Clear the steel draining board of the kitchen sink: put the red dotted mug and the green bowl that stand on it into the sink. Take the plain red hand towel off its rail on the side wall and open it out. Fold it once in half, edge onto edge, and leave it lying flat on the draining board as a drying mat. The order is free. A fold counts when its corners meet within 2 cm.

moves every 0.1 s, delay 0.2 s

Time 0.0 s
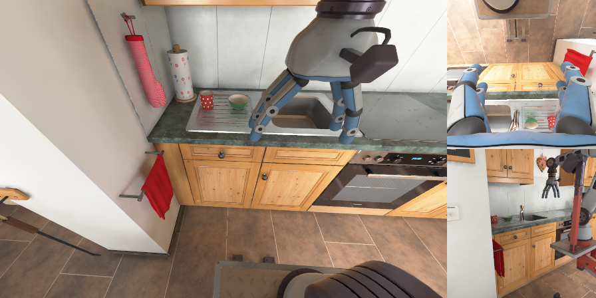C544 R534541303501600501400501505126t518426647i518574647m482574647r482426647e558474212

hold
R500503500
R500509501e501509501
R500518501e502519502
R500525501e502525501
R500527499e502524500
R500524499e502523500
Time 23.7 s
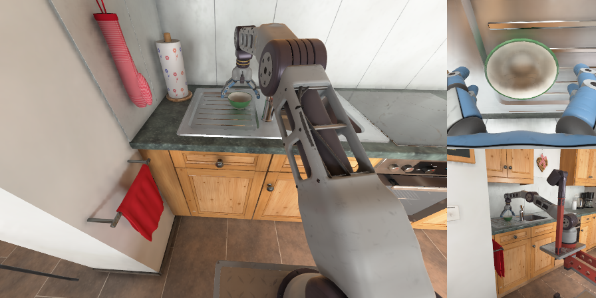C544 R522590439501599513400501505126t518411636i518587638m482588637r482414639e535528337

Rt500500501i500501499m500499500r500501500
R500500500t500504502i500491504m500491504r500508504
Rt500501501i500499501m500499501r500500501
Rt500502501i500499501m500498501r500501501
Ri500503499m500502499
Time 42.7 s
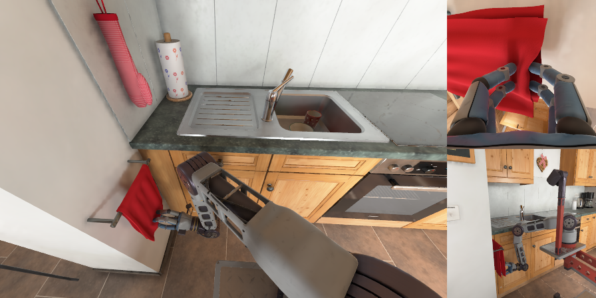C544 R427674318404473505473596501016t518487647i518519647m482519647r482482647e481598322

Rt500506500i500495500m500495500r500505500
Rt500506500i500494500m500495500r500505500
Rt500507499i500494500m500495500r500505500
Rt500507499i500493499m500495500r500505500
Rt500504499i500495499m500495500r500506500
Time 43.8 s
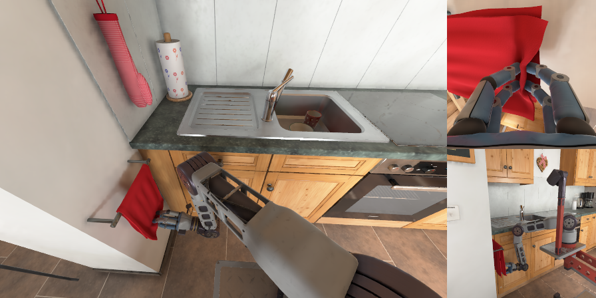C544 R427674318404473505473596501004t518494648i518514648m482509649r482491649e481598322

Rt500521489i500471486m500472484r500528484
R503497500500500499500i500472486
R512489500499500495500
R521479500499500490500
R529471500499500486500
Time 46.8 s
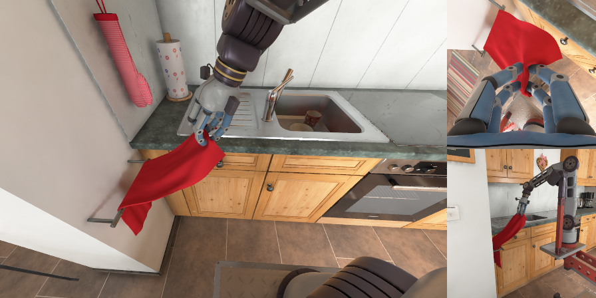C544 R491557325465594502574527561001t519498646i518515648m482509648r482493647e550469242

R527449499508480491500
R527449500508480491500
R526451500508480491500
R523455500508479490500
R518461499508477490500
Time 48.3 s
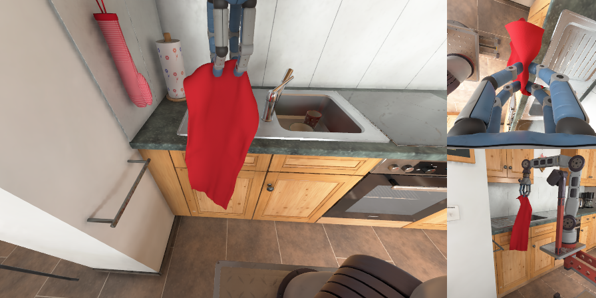C544 R503523325500599514476487596001t520498646i518515648m482509648r482493647e553469238

hold
hold
hold
hold
hold
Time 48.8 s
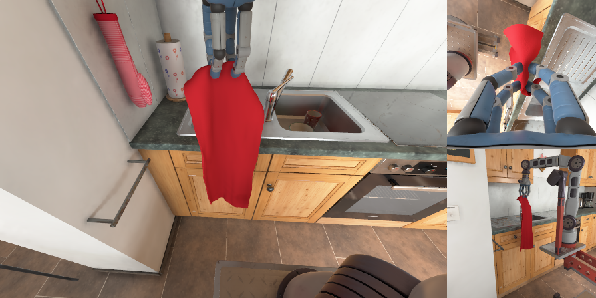C544 R502523325500599514474487596001t520498646i518515648m482509648r482493647e553469238

hold
hold
hold
hold
hold
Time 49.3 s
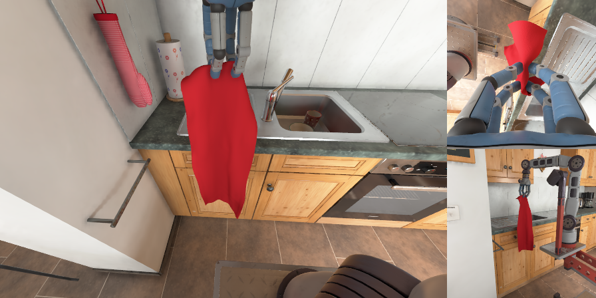C544 R502523325500599514474487596001t520498646i518515648m482509648r482493647e553469238

hold
hold
hold
hold
hold
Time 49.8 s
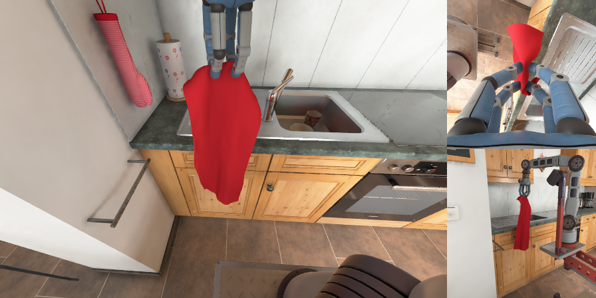C544 R502523325500599514474487596001t520498646i518515648m482509648r482493647e553469238

hold
hold
hold
hold
R501504511501500500500
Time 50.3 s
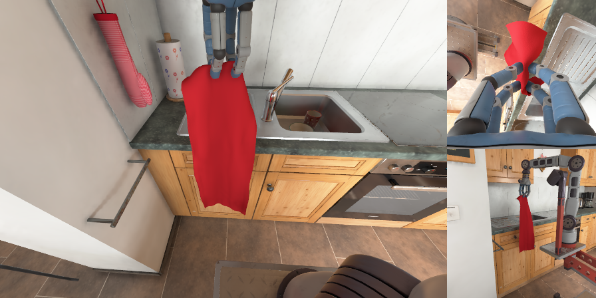C544 R502523325500599514474487596001t520498646i518515648m482509648r482493647e553469238

R501509524503501500500
R501515535504503500500
R501516540505503500500
R501520544505503500500
R502522545505503500500
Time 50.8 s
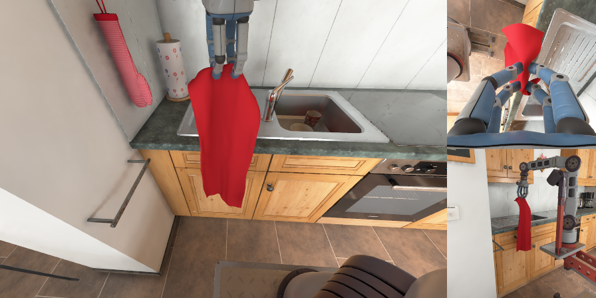C544 R502528338501598518477482596001t520498646i518515648m482509648r482493647e548469245

R502524547504504501500
R502525547504504501500
R502527548505504501500
R502528548505504501500
R502528548505504501500
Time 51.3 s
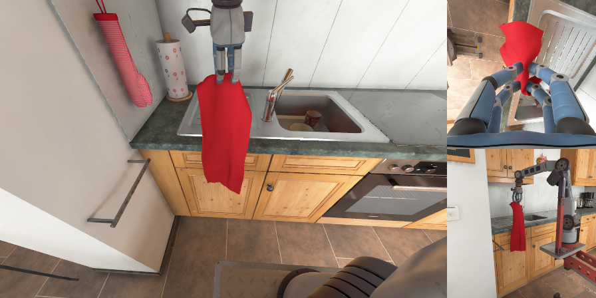C544 R503540362501597525484476596001t519498646i518515648m482509648r482493647e541471261

R502528548505504501500
R502528548505504501500
R502529548504504501500
R502528547504504501500
R502528548505504501500
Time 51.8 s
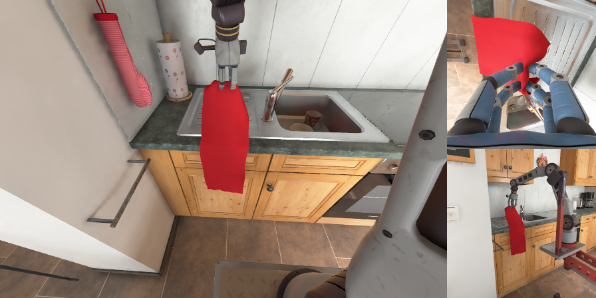C544 R504555387501595531491469595001t519498646i518515648m482509648r482493647e535477281

R502528548505504501500
R502528548505503501500
R501527547505503501500
R502527547505504501500
R502525547506503501500
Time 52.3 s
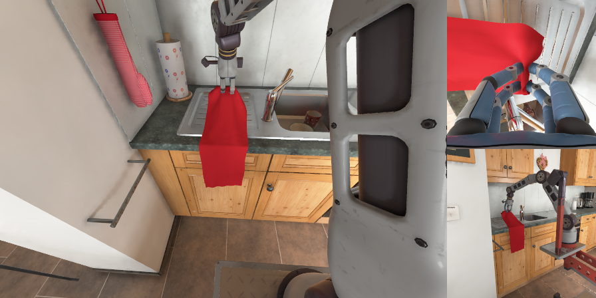C544 R505569412502593538498462593001t519498646i518515648m482509648r482493647e531488302

R502523547507502501500
R502520546508502501500
R503519545509502501500
R503516544510501500500
R502514544510500500500
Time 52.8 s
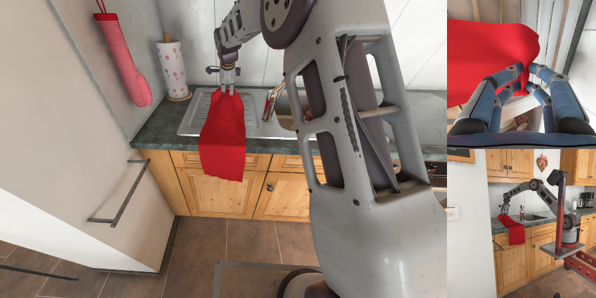C544 R506580437502588548503452588001t519498646i518515648m482509648r482493647e529503318

R502514544510500500500
R502514544510500500500
R502515543510500499500
R503514543510501499500
R503514542510501500500
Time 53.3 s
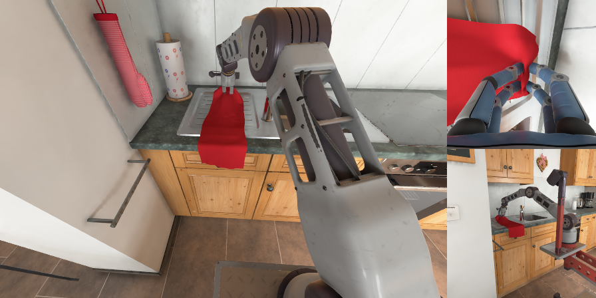C544 R507587460503579562503438579001t519498646i518515648m482509648r482493647e527520331

R502513540510500500500
R502511533508500500500
R501508524506500500500
R500503513504500500500
hold
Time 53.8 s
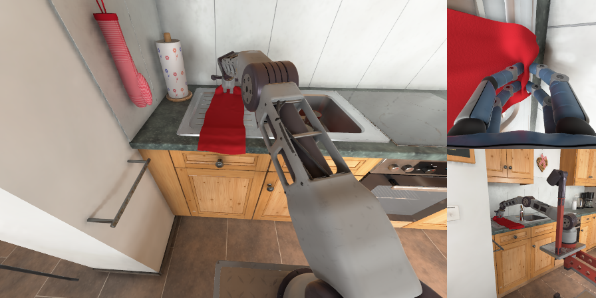C544 R508593478504569572503428569001t519499646i518515648m482509648r482493647e527541341

hold
hold
R500500500
hold
hold
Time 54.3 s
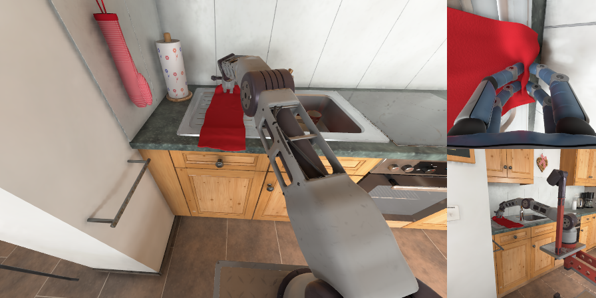C544 R508593479504568573503427568001t519499646i518515648m482509648r482493647e527543342

Rt499513493i500472486m500475486r500523487
Rt499499497i500486492m500490493r500507494
Rt499481501i500505497m500510498r500487499
Rt500476501i500513498m500519499r500479500
Rt500475501i500517500m500521500r500477501
Rt500487500i500512501m500514501r500486501
Rt500496500i500504500m500505500r500495500
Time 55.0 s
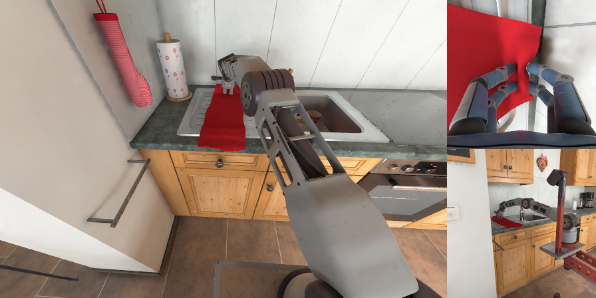C544 R508593479504568573503427568033t519475647i518524646m482524647r482477646e527543342

hold
Rt500502500i500497500m500496500r500504500
Rt500505499i500491498m500490498r500509498
Rt500506499i500490498m500489498r500511498
Ri500493499m500493499r500507499
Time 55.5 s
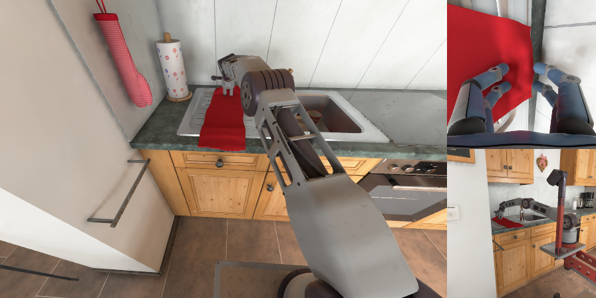C544 R508593479504568573503427568037t518473646i518525646m482525646r482475646e527543342

Ri500498500m500498500r500502500
Ri500500501
Rr500499501
Rt500500501i500501501m500501501
R500497496498500500500m500502501r500498501
R498490488495500500500
R496481478491500501500
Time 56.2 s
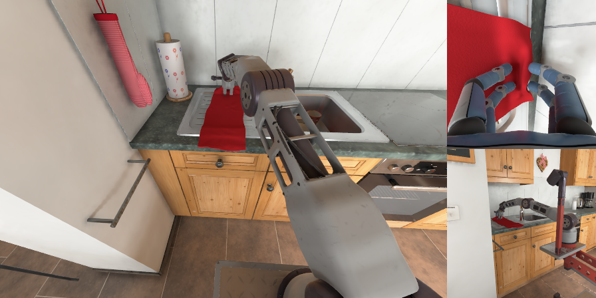C544 R508593479504569572503427569027t518477646i518520646m482520646r482480646e527542342

R495476470487500501500t500497500i500505500m500505500r500495500
R495475465485500501500t500495500i500508500m500508500r500492500
R495477461484500501500
R495480457482500501500t500497500
R494483454481500501500
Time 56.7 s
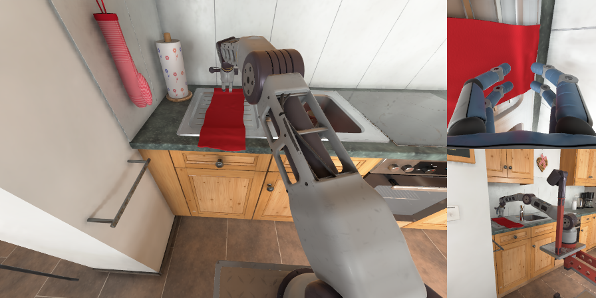C544 R506583463503583556504444582037t518473646i518526646m482527646r482473646e527529336

R493487452480500501500
R493489450479500501500
R493491451479500501500
R494491454481500501500
R495494461484500500500
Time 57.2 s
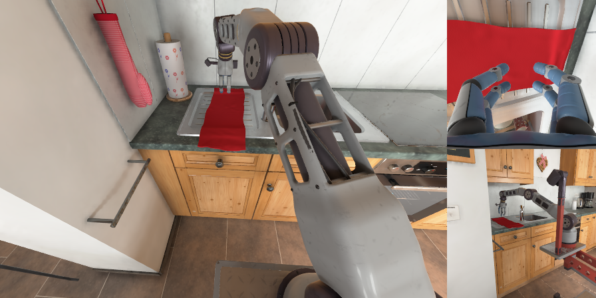C544 R502576438501597526505474597040t518472646i518528646m482528646r482472646e526519331

R496496470488500500500
R498498481492500500500
R500499491
R500500498498500500500
hold
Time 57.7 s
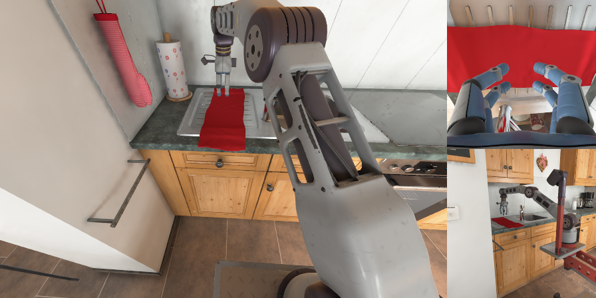C544 R501574424501600508505492600040t518472646i518528646m482528646r482472646e526516328

hold
hold
R502512500498501501500
R504523501497501501500
R506533502496502500500
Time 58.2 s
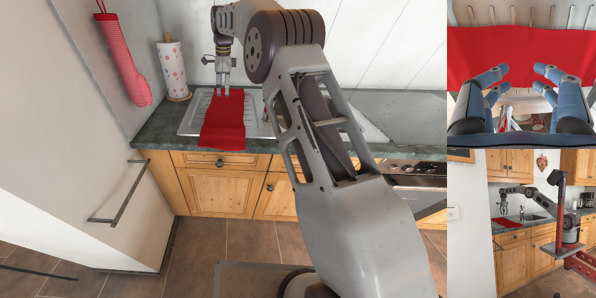C544 R501575424500600506505494600040t518472646i518528646m482528646r482472646e526517329

R505533501496502500500
R504533500
R503528500498500501500
R501522500
R501521500499500500500
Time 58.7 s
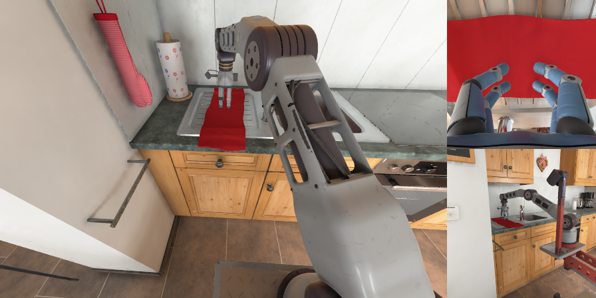C544 R503591424500600501508499600040t518472646i518528646m482528646r482472646e527522333

R500517500
R500515499
R500509494
R499504489i500500501m500500501
R499504491r500500501
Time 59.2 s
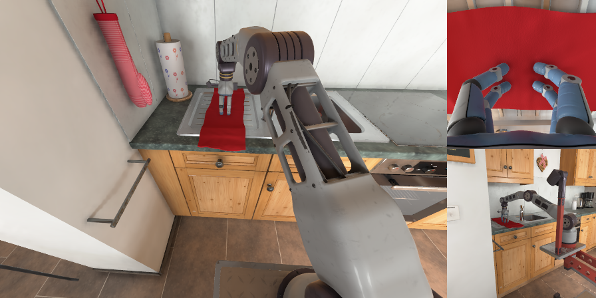C544 R503599423500600500508500600040t518472646i518528646m482529646r482472646e526523333

Rm500499501
hold
Rr500499501
hold
Rt500501500i500498500m500498500r500501500
Rt500504500i500495500m500495500r500505500
hold
Rt500504500i500495500m500495500
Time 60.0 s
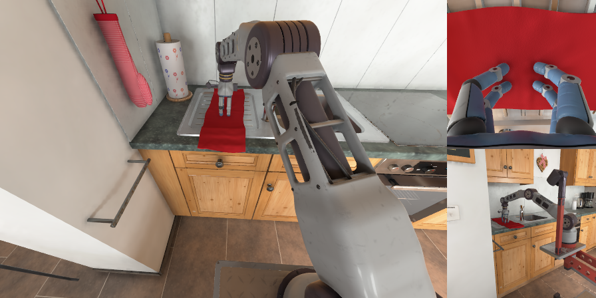C544 R503599421500600500507500600039t518473646i518528647m482528646r482473646e526520331

Rt500504500i500495500m500495500r500504500
Rt500504500i500495500r500504500
Rt500504500i500496500m500496500r500504500
Rt500504500i500496500m500496500r500504500
Rt500504500i500496500m500496500r500504500
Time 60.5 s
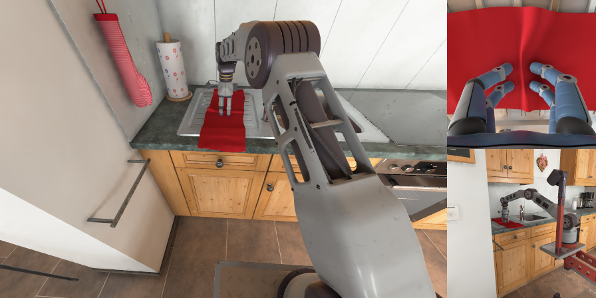C544 R503599421500600500507500600026t518479646i518521646m482522646r482479646e526520331

Rt500504501i500496501r500504501
Rt500504501i500496501m500497501
Rt500504501i500496501m500497501r500504501
Rt500506500i500495500m500496501r500505500
Rt500506499i500494500m500496500r500505500
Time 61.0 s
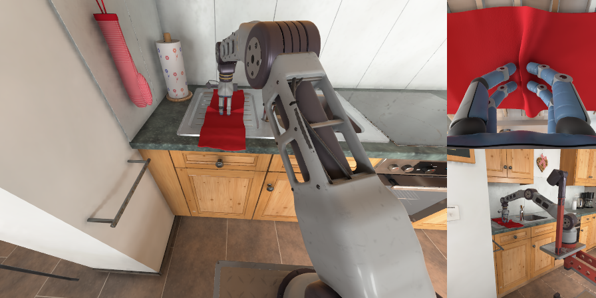C544 R503599421500600500507500600014t518485647i518516647m482517646r482484647e527520331

Rt500506499i500494500m500495500r500505500
Rt500506499i500494499m500495500r500505500
Ri500498499m500495500r500505500
Rt500501500m500494500r500506500
Rm500493499r500506499
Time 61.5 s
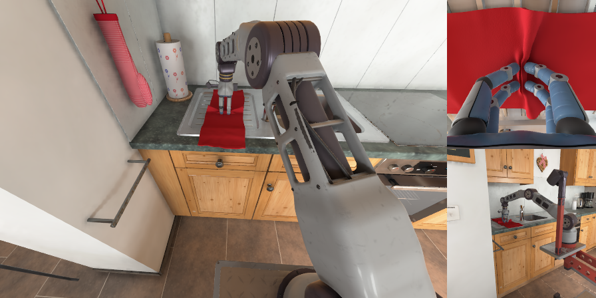C544 R503599421499600500507500600006t518491647i518513648m482513647r482490647e527520331

Rt500504499i500493498m500494498r500505498
Rt500511495i500484493m500485493r500515493
Rt500517491i500475488m500476487r500523487
Rt500519490i500473486m500474486r500526486
Rt500517491r500525486
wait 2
R500494499500500500500
R500482499501500500500
R500470499
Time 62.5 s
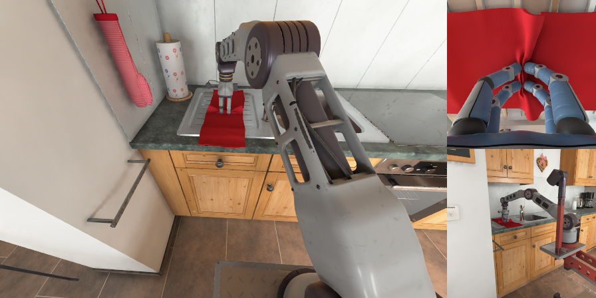C544 R503599421500600500507500600003t518493646i518512647m482511647r482492646e527520331

R500464500502499500500
R500462500
R500463500502499500500
R500471501502499500500
R500478500
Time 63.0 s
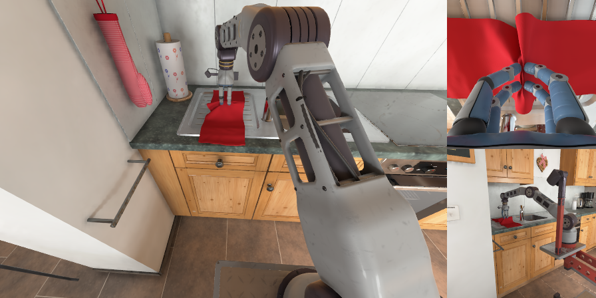C544 R503583421500600503507497600003t518493646i518512647m482511647r482492646e527515328

R499490500
hold
R500500500
hold
hold
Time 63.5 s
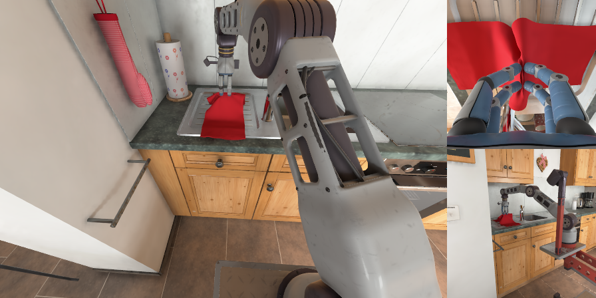C544 R503575421500600505506495600003t518493646i518512647m482511647r482492646e527514327

hold
R500489494
R500477488501499499500
R500464481
R500459477
R501453474501500500500
R500452474
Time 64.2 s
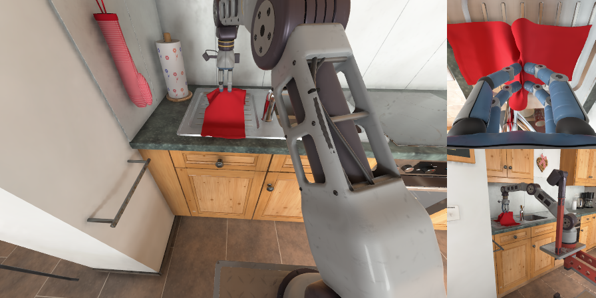C544 R503565415501600506505494600003t518493646i518512647m482511647r482492646e528505320

R500451473501500500500
R500453473
R500454469
R500459465501500500500
R499466458
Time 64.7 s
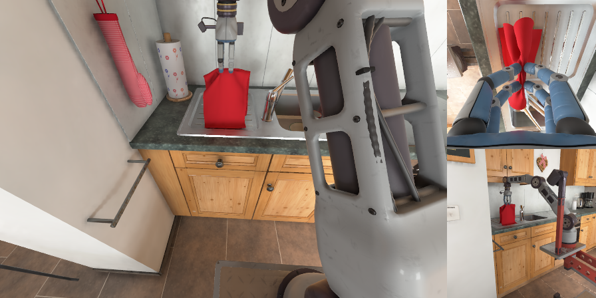C544 R503540402500600508505492600003t518493646i518512647m482511647r482492646e530492306

R499475452
R498486448
R497493446
R497499446
R497501446
